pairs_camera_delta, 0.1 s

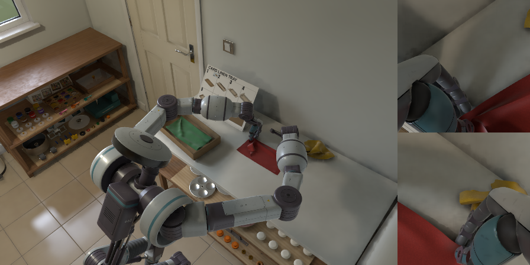R 508 139 1895, -12 82 55, 68 -34 65, 0, tips 23 51 151, 30 70 153, 6 70 153. L 339 27 2024, -10 81 57, -68 36 -64, 13, tips 21 -41 153, 30 -75 155, 6 -75 155. Base. Camera 2293, -6 -71 -71

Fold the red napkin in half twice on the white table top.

R: position x=+0 y=+0 z=+0 grip=+1 thumb thumb_x=+0 thumb_y=+9 thumb_z=-3 index index_x=+0 index_y=-8 index_z=-3 middle middle_x=+0 middle_y=-3 middle_z=-1 | L: position x=+1 y=-6 z=-3 rotation rx=+0.7 ry=+0.4 rz=-0.4 grip=+5 thumb thumb_x=+0 thumb_y=+4 thumb_z=+0 index index_x=+0 index_y=-4 index_z=+0 middle middle_x=+0 middle_y=-4 middle_z=+0 | base forward=+0 left=+0 turn_left=+0.0
